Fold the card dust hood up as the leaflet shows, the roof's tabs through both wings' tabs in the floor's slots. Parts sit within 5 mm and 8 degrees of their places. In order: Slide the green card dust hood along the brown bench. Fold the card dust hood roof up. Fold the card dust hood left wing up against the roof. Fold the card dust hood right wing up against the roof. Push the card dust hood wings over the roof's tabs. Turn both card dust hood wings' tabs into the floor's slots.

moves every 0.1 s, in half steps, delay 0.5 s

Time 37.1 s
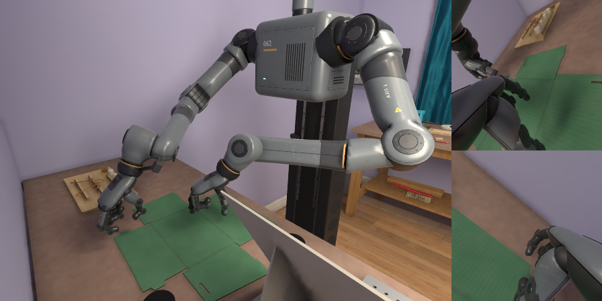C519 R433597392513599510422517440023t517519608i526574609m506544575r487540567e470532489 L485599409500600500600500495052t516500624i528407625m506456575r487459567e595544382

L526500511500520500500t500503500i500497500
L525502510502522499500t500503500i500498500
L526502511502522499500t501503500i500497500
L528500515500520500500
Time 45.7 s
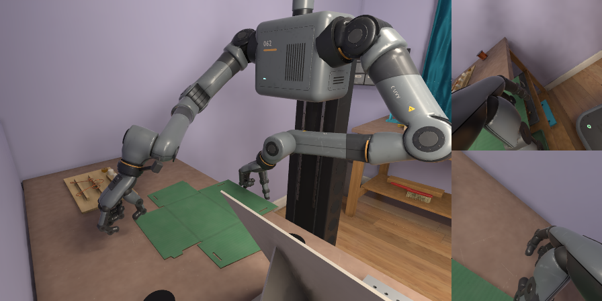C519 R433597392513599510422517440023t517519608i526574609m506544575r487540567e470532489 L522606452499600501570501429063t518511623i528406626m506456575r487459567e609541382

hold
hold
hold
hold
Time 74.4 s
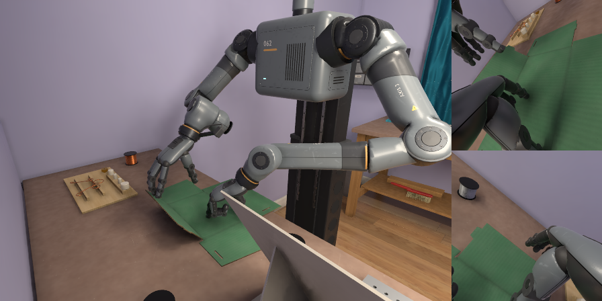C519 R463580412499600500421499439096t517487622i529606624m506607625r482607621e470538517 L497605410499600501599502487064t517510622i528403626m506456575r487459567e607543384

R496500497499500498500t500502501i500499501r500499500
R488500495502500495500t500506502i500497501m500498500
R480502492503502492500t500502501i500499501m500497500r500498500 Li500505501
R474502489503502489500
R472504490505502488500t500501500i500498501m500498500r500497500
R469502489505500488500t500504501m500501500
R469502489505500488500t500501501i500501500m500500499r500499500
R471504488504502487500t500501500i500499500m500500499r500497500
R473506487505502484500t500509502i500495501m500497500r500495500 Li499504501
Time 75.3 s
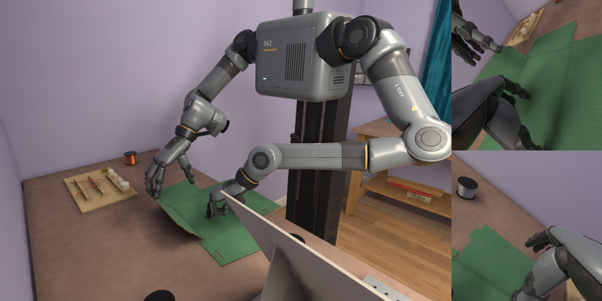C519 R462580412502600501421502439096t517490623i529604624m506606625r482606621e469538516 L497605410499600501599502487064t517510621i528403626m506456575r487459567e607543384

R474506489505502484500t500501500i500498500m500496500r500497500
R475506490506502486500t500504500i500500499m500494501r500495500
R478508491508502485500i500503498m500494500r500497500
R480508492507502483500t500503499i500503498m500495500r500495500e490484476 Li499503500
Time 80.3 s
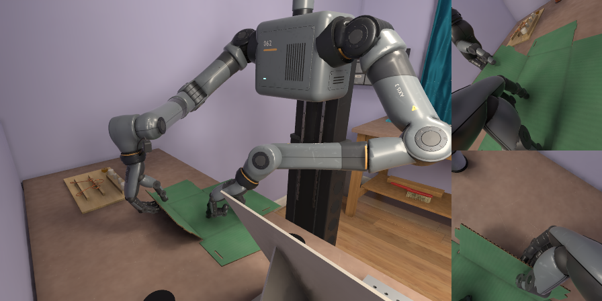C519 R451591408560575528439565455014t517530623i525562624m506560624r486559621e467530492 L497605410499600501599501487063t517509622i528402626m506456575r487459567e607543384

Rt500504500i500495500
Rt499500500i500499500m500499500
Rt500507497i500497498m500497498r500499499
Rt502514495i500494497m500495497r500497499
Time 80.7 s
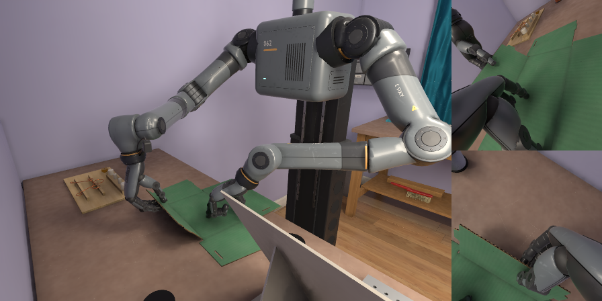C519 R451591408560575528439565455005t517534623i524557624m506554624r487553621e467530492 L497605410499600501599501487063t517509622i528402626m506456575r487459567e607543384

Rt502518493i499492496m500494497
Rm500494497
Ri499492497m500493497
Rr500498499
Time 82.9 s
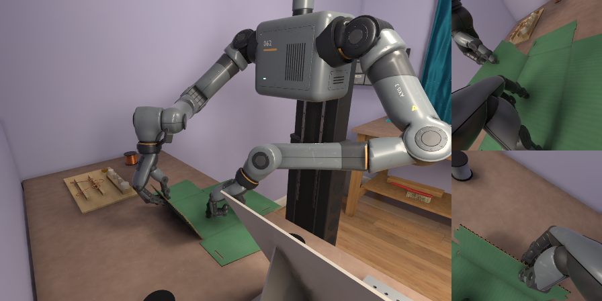C519 R454588410545588516428546447000t517538623i524552624m506553625r487553620e467534504 L497605410499600501599501487064t517509622i528402625m506456575r487459567e607543384

R517496511487500518500e511508535
R518496509487500518500 Li499507502
R518496509489500517500
R514498511489500514500
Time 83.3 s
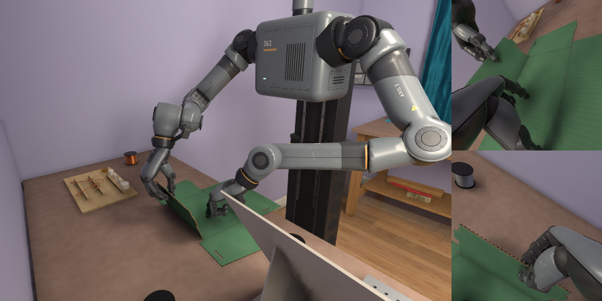C519 R457587412533594508424531443000t517538623i524552624m506552624r487553620e469537514 L497605410499600501599501487064t517510622i528402625m506456575r487459567e607543384

R512498510491502513500 Li499505501
R511500508492502511500 Li499504500
R510500506493500508500 Li500503500
Li500502500
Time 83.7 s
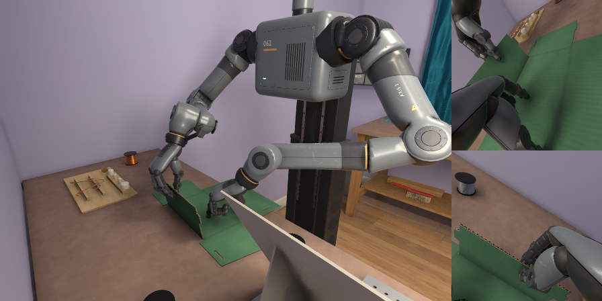C519 R460586415518598496420512441000t517538623i524552624m506552624r487553620e471539522 L497605410499600501599502487063t517509622i528403626m506456575r487459567e607543384

hold
hold
hold
hold
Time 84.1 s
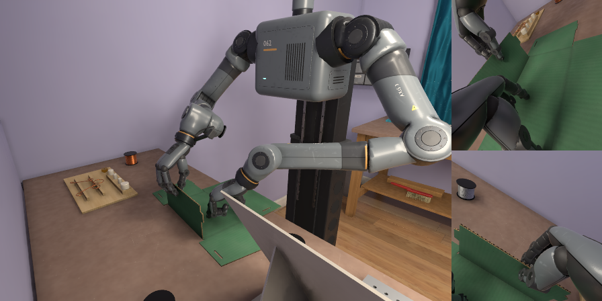C519 R462586417509599489419501441000t517538623i524553624m506553624r487553620e474541527 L497605410498600501599502486063t517509622i528403626m506456575r487459567e607543384

hold
hold
hold
Lt501499501
hold
hold
Rt504516494i499493497r500497499 Li500503501
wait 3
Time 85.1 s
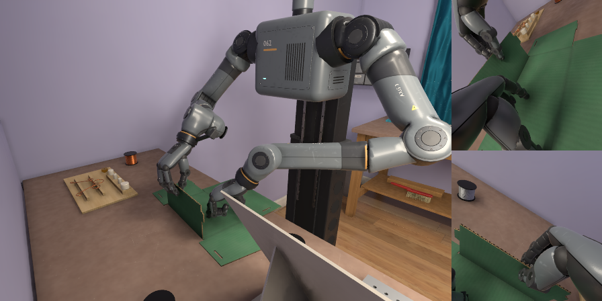C519 R463586417508599489420500441000t517538623i524553624m506552624r487553620e474541528 L497605410499600501599501486063t517509622i528403626m506456575r487459567e607543384

R502500499 Li500502500
L505506497t502499500
L508500498i500501500
L508492498500500500500i500501500
L507484496498502501500t500501500
L506478499499502503500t498504500
Rt502514495i499490496 L504476500501502502500t498504500i501493499
L506478499501504502500t499503499i501491498
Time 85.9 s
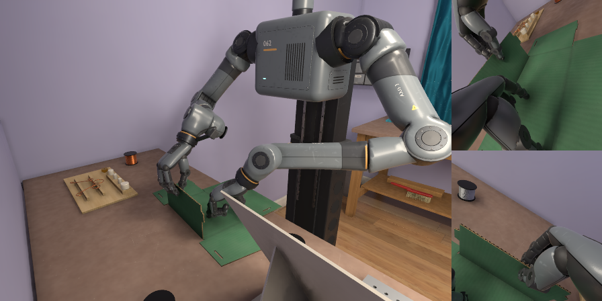C519 R463586417508599489420500440000t517538623i524553624m506552624r487553620e474541528 L497605410499600501599501486062t517509622i528403626m506456575r487459567e607543384

L507480496
R498500501 L509482495502504504500i500497499
R499496503499500503500 L508482494504506507500
R499492507498500505500 L508482494503506510500
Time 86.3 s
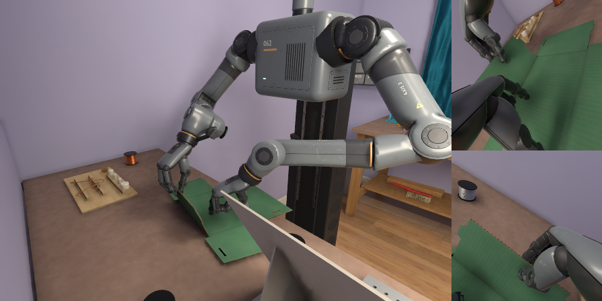C519 R463586417508599489420500441000t518539622i524554624m506552624r487551620e474541528 L499601409498600501599502485064t518511622i528404626m506456575r487459567e609541383

R500490509 L510480493503508510500
R499490512497498504500 L512482494503508510500
R497490513496498505500 L512482492504508512500
R497490513496498506500 L512484492505508511500
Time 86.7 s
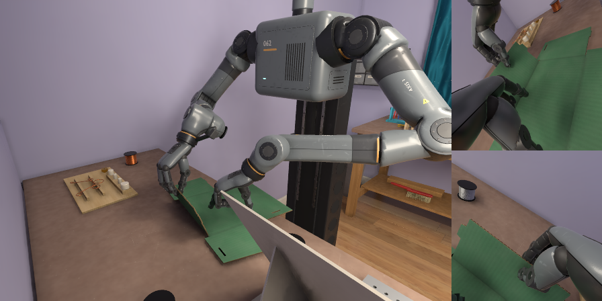C519 R463586417508599489420500441000t518539622i524554624m506552624r487551620e474541528 L500597409495600502598505482069t517512622i529397624m506456575r487459567e611539381

R497488513498500505500 L509482491505508511500
R497486513496500506500 L508482489504508512500
R497488515496498506500t501513495i499489495 L512482487504508512500
R497488517496498505500 L513484486505508511500
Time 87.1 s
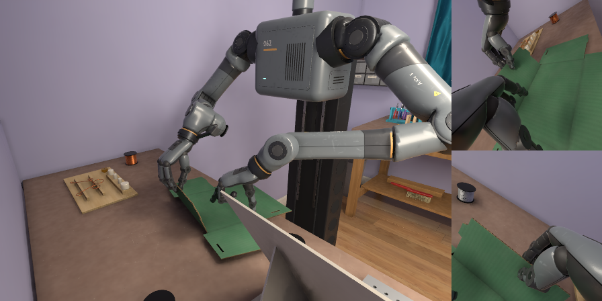C519 R462583419505599487420496440000t518539622i524555624m506552624r487551620e475541530 L502593407488599504596513477070t517513621i529395624m506456575r487459567e616534378

R497488515496498505500 L512486489505508509500
R497488515496498506500 L511488490503508510500
R498488514496498506500e498488521 L512488487504508512500
R499488516496498506500 L511488486504508512500
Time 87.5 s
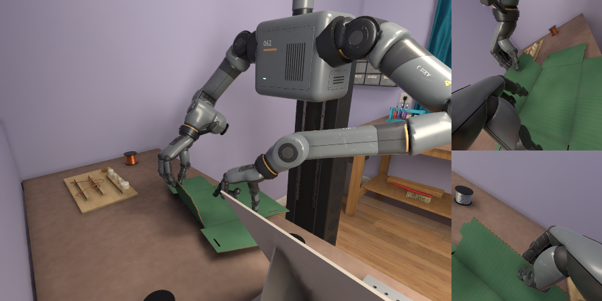C519 R462581421501599484421491440000t518539622i524555625m506552624r487551620e475540534 L504589405480598508593522472070t517513621i529395624m506456575r487459567e620527375

R499486516496498506500 L510490484505506509500
R499488516496498505500 L509492487505506509500
R499488516496498505500t500513496 L509492487503506510500
R499490516496500505500 L509494487503508510500
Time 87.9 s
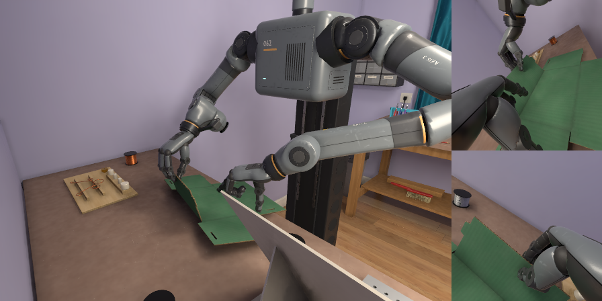C519 R461579424498598482422487439000t518539622i524555624m506552624r487551620e475538539 L506586403474596512590528467070t517513621i529395624m506456575r487459567e622519371

R498490514496500506500 L509496487504506507500
R497490513496498506500 L508496485504504507500
R497490511 L507496487504506507500
R498492510497500504500 L507496487503506505500
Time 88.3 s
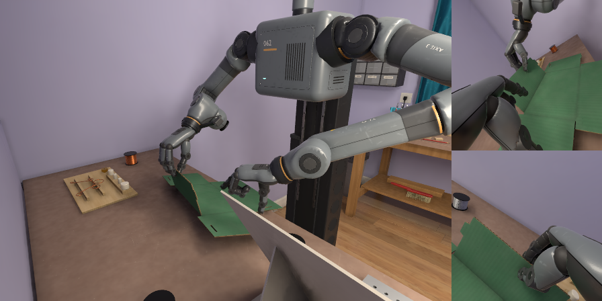C519 R461575428494597478423482439000t518539622i524555624m506552624r487551620e476536544 L508583400466593516585537463070t517513621i529395624m506456575r487459567e622509367

R500494509 L505498488502504504500
L505500493502502504500
R499498503
hold
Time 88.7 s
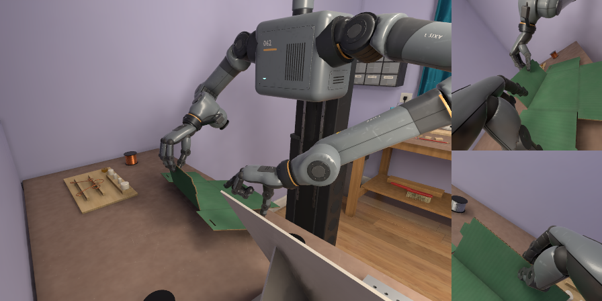C519 R460573431491597476425477438000t518539623i524555624m506552624r487551620e477535548 L510582397461590520581543461070t517513621i529395624m506456575r487459567e618500362

R500500500498498501500
hold
Rt499513495
hold
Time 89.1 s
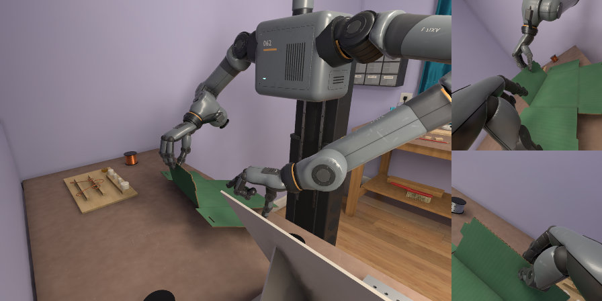C519 R460572432490596475425476439000t518539623i524555624m506552624r487551620e477534550 L511582395459589522579546459070t517513621i529395624m506456575r487459567e616495360

hold
hold
hold
hold
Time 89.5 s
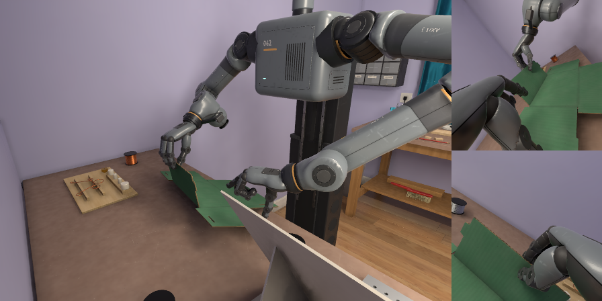C519 R460572432490596474425475439000t518539623i524555624m506552624r487551620e477533551 L511582395459589522579546459070t517513621i529395624m506456575r487459567e616495360

hold
Lm500500507r500501502
Lm500492527r500501518
Li500499500m500465545r500485543
Lm500444541r497453551
Lm500450522r495440535
Lm500470505r496453512
Lm500486499r498475500
Lr499488498
hold
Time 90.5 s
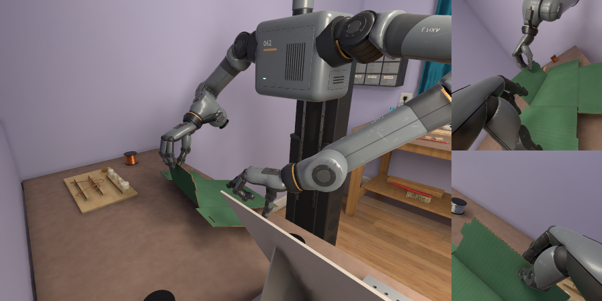C519 R460572432490596474425475439000t518539623i524555624m506552624r487551620e477533551 L511582395459589522579546459075t517513621i529395624m506448603r487461587e616495360

hold
Lm500499500
Lr500499500
hold
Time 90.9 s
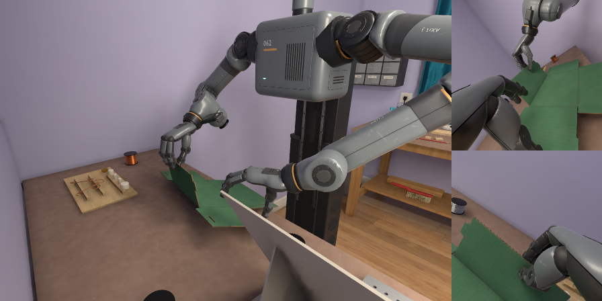C519 R460572432490596474425475439000t518539623i524555624m506552624r487551620e477533551 L511582395459589522579546459096t517513621i529394623m506397625r483400622e616495360

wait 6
Rt499512495i499488495m500494497
hold
hold
hold
hold
hold
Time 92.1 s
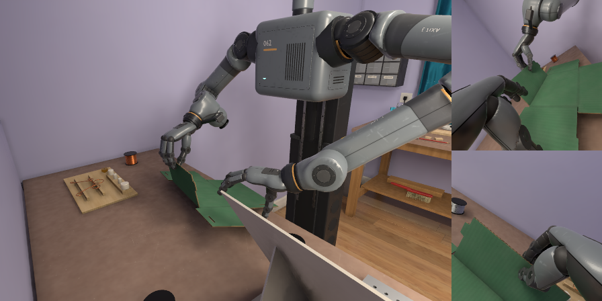C519 R460572432490596474425475439000t518539623i524555624m506552624r487551620e477533551 L511582395459589522579546459096t517513621i529394623m506393625r482393621e616495360

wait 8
Rt499512496r500498499
hold
hold
L498500496501502502500t500498501i500502501m500503500r500503500
L498500492502504504500
L496500488505504504500
L495502487505504504500t500497501i500503501m500502500r500502500
L495504485505504504500m500502500
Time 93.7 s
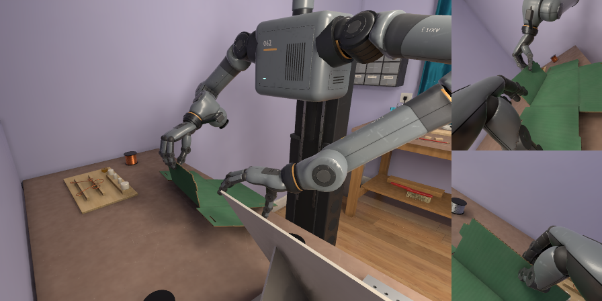C519 R460572432490596474425475439000t517539622i524555624m506552624r487550619e477533551 L511582395459589522579546459096t517513621i529394623m506393625r482393621e616495360

L495504485505506504500t499496501m500503500r500502500
L495506487505506504500t499494501m500501500r500503500
L495508487506506504500t500489502i500503501m500502500r500505500
L495508487507506505500t500498500i500504500m500504500
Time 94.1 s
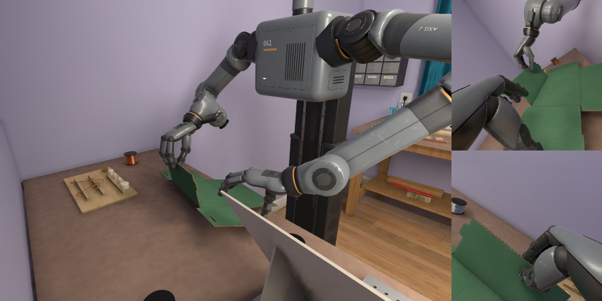C519 R460572432490596474425475439000t517539623i524555624m506552624r487550619e477533551 L510582393457587525577549459096t517511622i529397624m506396625r482396621e614494359

L492510488505506506500t500494501i500503501m500503500r500504500
L493512490505506506500t500502499i500498499r500502500
L493514490507506505500t500498499i500502499m500505500r500504500
L494514492507506505500i500502499
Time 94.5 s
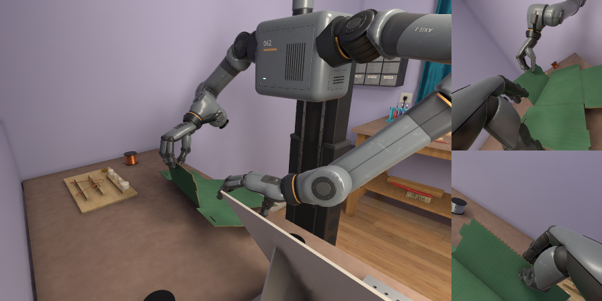C519 R460572432490596474425475439000t517539623i524555624m506552624r487550619e477533551 L509583390456585529573553457090t517505624i529399625m506398625r483399621e610495358

L490514494507506505500t500496500i500503499m500505500r500505500
L491514496505506506500i500502499m500504500
L492516497505506504500t500496500i500504500m500505500r500505500
L493518499i500504500
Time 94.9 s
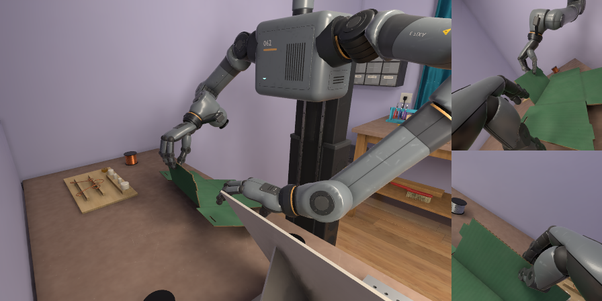C519 R460572432490596474425475439000t517539623i524555624m506552624r487550619e477533551 L508585388454581536569558457083t517501624i528401626m506401625r483403621e606497357

L491520500t500496500i500505500m500505500r500504500
L492522502i500504500m500503500
L491520505t500497500i500505500m500503500r500503500
L491516505i500501500m500501500
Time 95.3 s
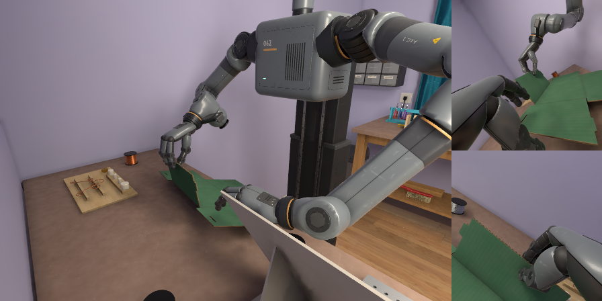C519 R460572432490596474425475439000t517539623i524555624m506552624r487550619e477533551 L506588387452577542564563456075t517498624i528406625m506408624r483408621e602502357

L490512507t500491500i500504500m500503500r500502500
L491508509t500498500m500502500
L491504513t500494500i500504500m500502500r500502500
L491502513t500502500i500502500m500501500
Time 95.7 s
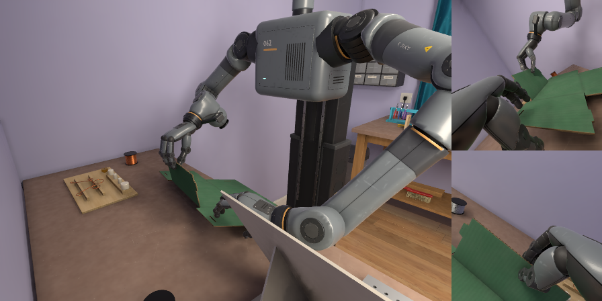C519 R460572432490596474425475439000t517539623i524555624m506552624r487550619e477533551 L504593387452577543563564456065t517494624i527411625m506413625r484413621e598506357

L492502511
L496502506
hold
hold
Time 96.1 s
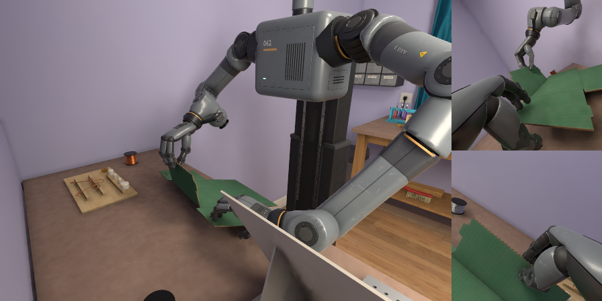C519 R460572432490596474425475438000t517539623i524555624m506552624r487550619e477533551 L502595389452577542564564456057t517489624i527415625m506415625r484415621e596509358

hold
R497502499 L501498502
R496504497 Lt500499500r500501500
R496506497502500499500 L502496504497500499500i500501500m500501500e498490496
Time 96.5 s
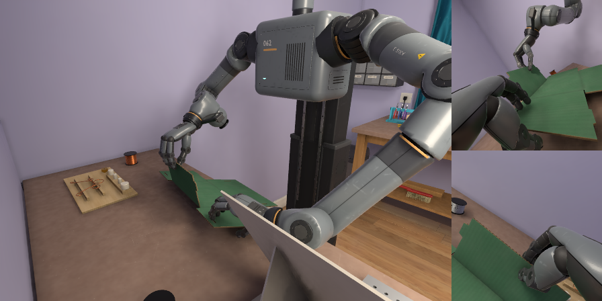C519 R460572432490596474425475439000t517539623i524555624m506552624r487550619e477533551 L501595391452577542564564456057t517490624i527416625m506416625r484416621e596510358

R496508497 L502496504496502497500t499500500i500500499m500501500
R495510498 L502494504496502497500t500496500i500502500m500501500
R494510496500500500500 L503492505498502496500t500500499i500501500r500501500
R494510496502500499500 L501490506498502496500t500499500m500501500
R494510496502498499500 L501490506496502497500r500502500
R494510496501498497500 L499490507496502497500m500501500r500501500
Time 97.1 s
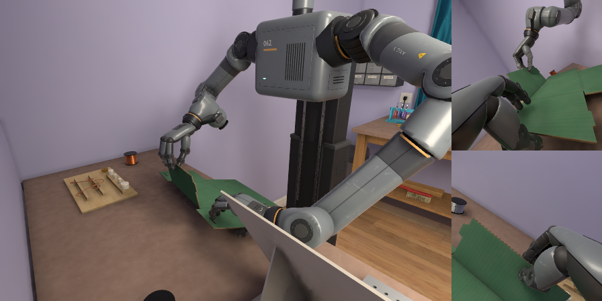C519 R459573432490596474425476438000t517539623i524555624m506552624r487550619e477534550 L501595391452577542564563456057t517490624i527416625m506416625r484417621e596509358

R495510496 L499490507495502496500r500501500
R494512496502500499500 L498490510495502496500t501495500i500503500m500501500r500505500
R494514496502498499500 L496490509496502497500t501491500i500505500m500502500
R494514496502498499500 L494490510496502497500t501486499i499507500m500503500
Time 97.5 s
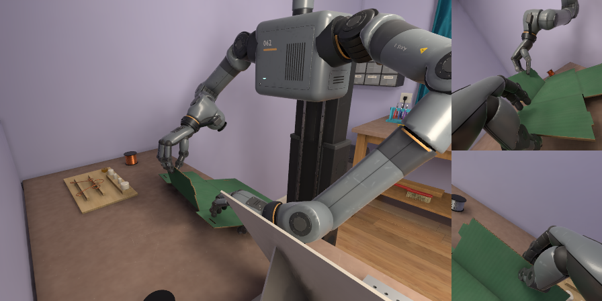C519 R458575431491596475425477438000t517539623i524555624m506552624r487550619e477534549 L501593392455579541564561454055t517489623i527418625m506417625r484417621e596507357

R494514496502500499500 L495492507495502496500t500492500i500503500m500502500
R495516496501500497500t499511496r500497498 L494492510495502496500t500504500i500497500r500497500
R495516496501498497500 L495492512495502496500i500496500
R494514496e492496493 L493492513496502497500t500507500
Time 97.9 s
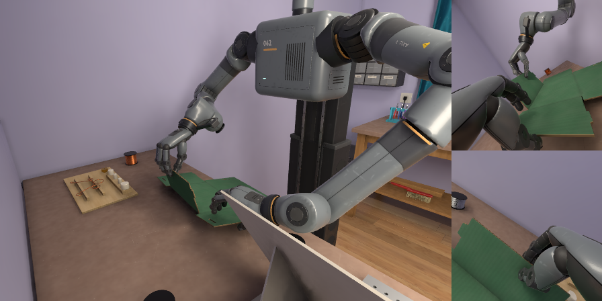C519 R457577430493597476425479437000t517539623i524555624m506552624r487551620e476534548 L501592393458582539565557451055t516489624i527418625m506418625r484419621e596504356

R494512496502500499500 L492492511498502496500i500500501
R494512496502500499500 L491494509498502496500i500501500
R495512496502500499500 L491496509495502496500t500499500i500501500r500502500
R496510497502500499500 L491496509495502496500t501493500i500502500m500502500r501506500
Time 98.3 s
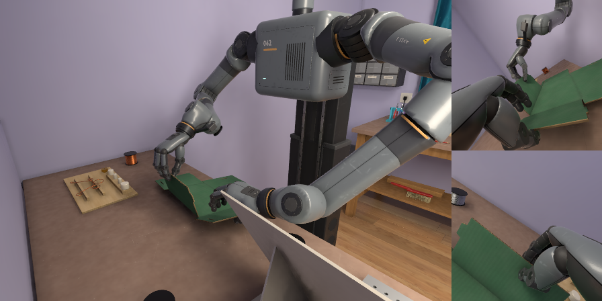C519 R456580430494597478425481437000t517539623i524555624m506552624r487551620e476535547 L500590395460584537566554448042t517480623i526424625m506420625r485423621e596502356

R496510497 L491496509496502497500t501488499i500504499m500503499
R497510499500498500500 L491496509497502499500t501484498i499507499m500504499
R497508499502498499500 L492496511499502498500t500499500i500499500m500499500r500497500
R497508499 L494496510498502496500t500504501m500498501
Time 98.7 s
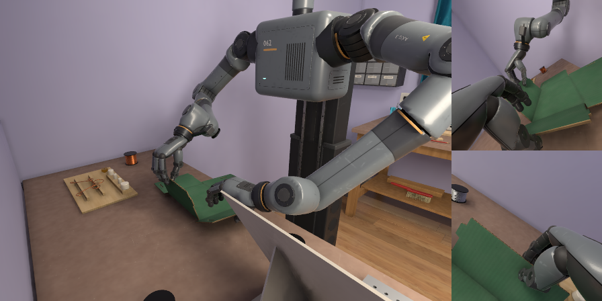C519 R454584429496598479425483436000t517538623i524554624m506552624r487551619e475534546 L499589397463586536567551446053t517490624i527421625m506420625r484420621e594501355

R499506498 L495498507t499507501
R500506500 Lt500504500r500498500
hold
hold
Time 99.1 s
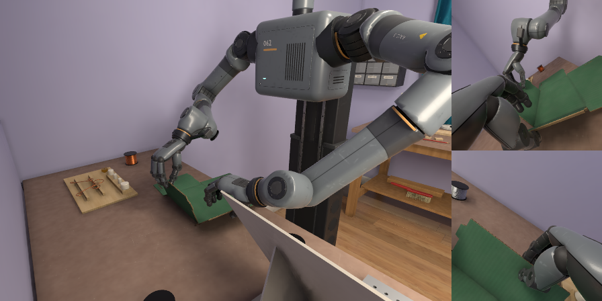C519 R454586428497598480426484435000t517538622i524554624m506552624r487551619e475535545 L497588399466588534567548444041t517481623i526425624m506423624r485426621e593500355

Lt500499500
Lt500498500i500501500m500501500r500503500
Lt500493500i500503500m500502500r501506500
L499500503497502499500t501489499i500505499m500503499
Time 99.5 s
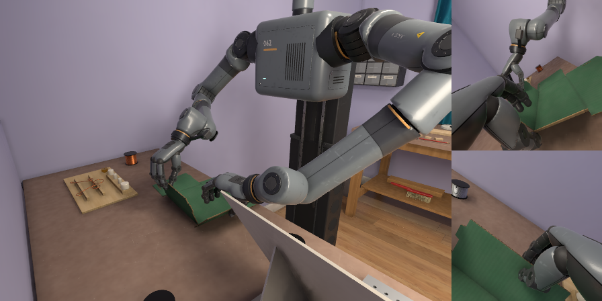C519 R453587428498598480426485434000t517538622i524554624m506552624r487551619e474535544 L496588401467588533567547443048t517486624i526422625m506421625r485422621e591500355

L498498505496504497500t501484498i499508499m500504499
L498496505498504496500t501489498i500505499
L498494505498504496500t500502501i500498501m500501501r500498500
L496494506498506496500i500497501m500501501r500499500
L496496509497506495500
